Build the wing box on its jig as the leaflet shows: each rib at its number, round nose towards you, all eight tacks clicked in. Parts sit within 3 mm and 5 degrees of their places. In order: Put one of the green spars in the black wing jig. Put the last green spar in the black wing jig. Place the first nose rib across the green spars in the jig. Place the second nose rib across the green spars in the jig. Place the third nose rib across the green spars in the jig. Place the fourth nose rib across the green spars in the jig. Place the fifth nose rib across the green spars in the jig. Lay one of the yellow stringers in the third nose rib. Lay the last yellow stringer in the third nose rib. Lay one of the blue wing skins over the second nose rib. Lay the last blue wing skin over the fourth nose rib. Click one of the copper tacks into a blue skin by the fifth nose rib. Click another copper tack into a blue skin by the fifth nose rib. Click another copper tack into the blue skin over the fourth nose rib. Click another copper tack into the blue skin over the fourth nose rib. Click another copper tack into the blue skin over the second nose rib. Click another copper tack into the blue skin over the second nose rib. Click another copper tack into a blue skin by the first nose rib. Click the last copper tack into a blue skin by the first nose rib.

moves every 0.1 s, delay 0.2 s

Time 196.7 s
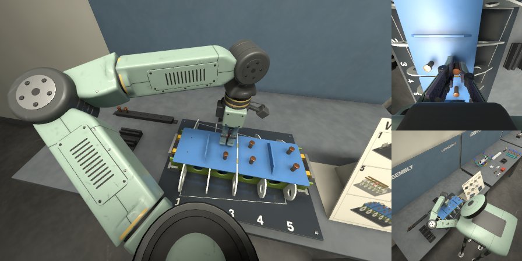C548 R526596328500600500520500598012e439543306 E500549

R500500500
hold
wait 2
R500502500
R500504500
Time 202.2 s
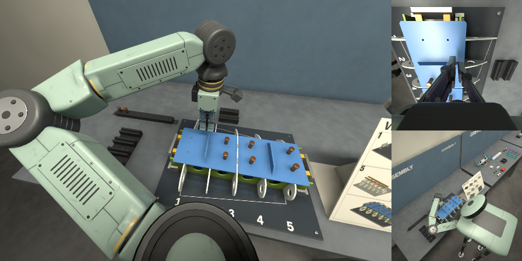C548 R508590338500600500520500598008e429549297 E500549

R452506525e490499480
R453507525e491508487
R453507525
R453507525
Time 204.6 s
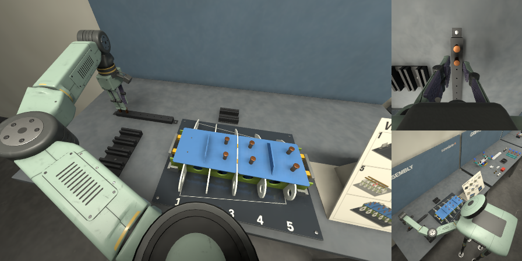C548 R419605385500600500520500598028e425559296 E500549

R500514501
R500516501
R501513500
R501509500
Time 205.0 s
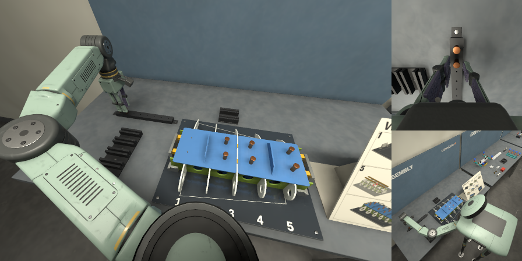C548 R419609385500600500520500598028e424561296 E500549

R500504500
hold
hold
R500500500500500500472
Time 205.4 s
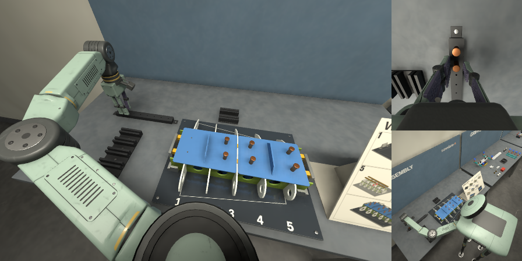C548 R419613385500600500520500598028e424563295 E500549

hold
hold
hold
hold
hold
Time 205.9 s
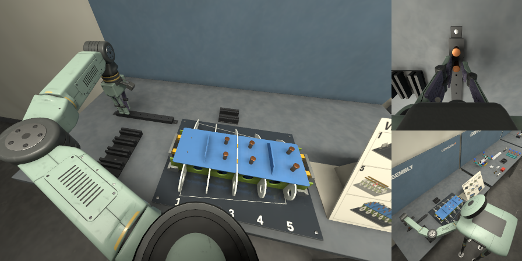C548 R419613385500600500520500598017e424563295 E500549

hold
hold
R500495500
R500486500
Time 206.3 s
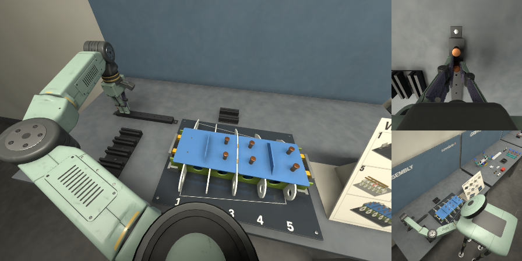C548 R419613385500600500520500598013e424563295 E500549

R506478495
R517473486
R528476476
R535482468
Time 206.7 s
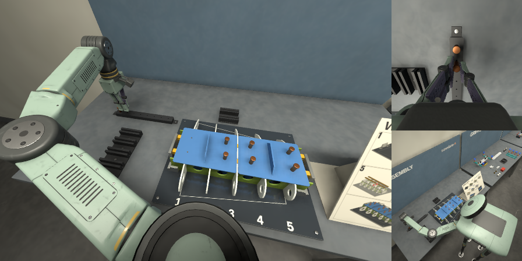C548 R420608384500600500520500598013e424560295 E500549

R541488463
R542491462
R543492462
R543492462
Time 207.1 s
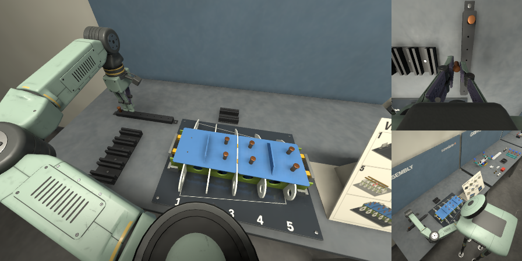C548 R434600373499600501520499598013e420556284 E500549

R544492462
R542492462
R543492462
R543491462
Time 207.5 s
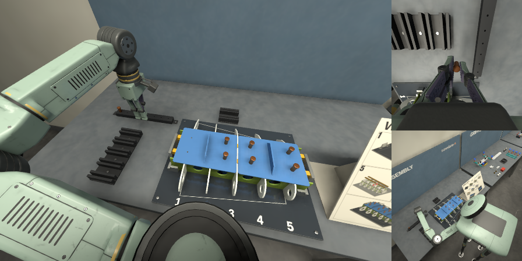C548 R452596357499600501520499598012e417552274 E500549

R543491463
R543491462
R543492462
R543492462
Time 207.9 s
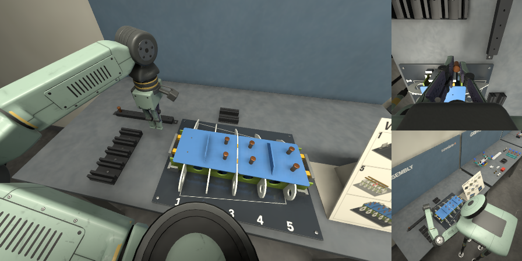C548 R469593341499600501520499598012e417548269 E500549

R539493466
R532494472
R525497479
R517500486
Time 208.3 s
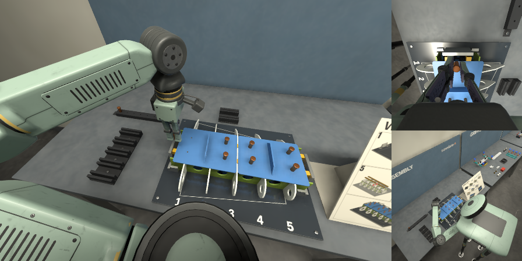C548 R486589326499600501520499598012e419543267 E500549

R510501492
R504500497499500499500
hold
hold
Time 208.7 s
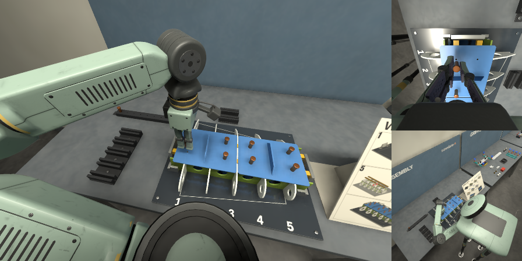C548 R494589319499600501520499598012e420540268 E500549

R499507501
R498514501
R499515500e498503498
R500513500
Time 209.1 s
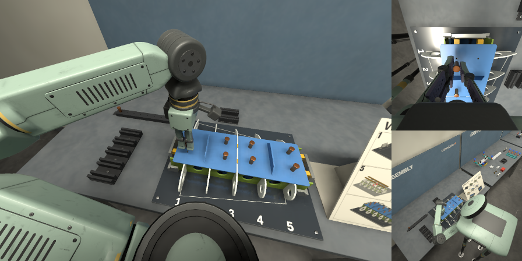C548 R494590319500600500520500598012e420541269 E500549

R500510500
R500510500
R499511500
R500512500
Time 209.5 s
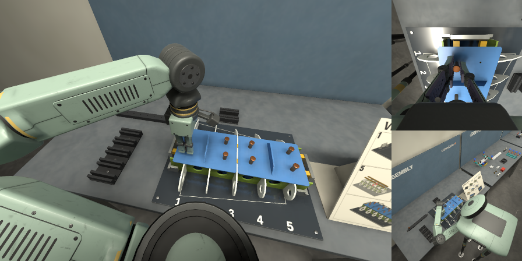C548 R494595319500600500520500598012e420542269 E500549

R500509500
hold
R499508500
hold
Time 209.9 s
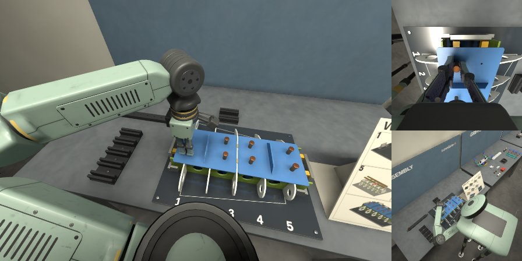C548 R494597320500600500520499598012e419543269 E500549

hold
R499504500
R499501500500500500515
hold
R500499500
hold
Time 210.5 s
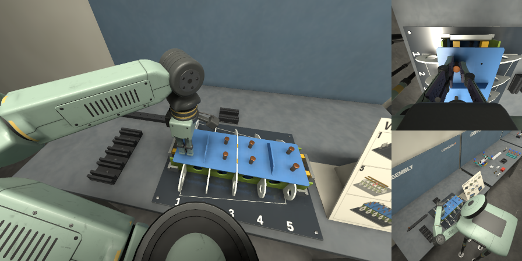C548 R494597319500600500520500598015e419543268 E500549

R500498500
R500492500
R498484502
R489481510
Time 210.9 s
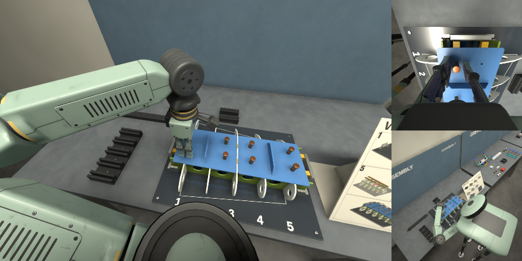C548 R494597319500600500520499598027e419543268 E500549

R477483519
R466492527
R461502532
R459508534e496511501
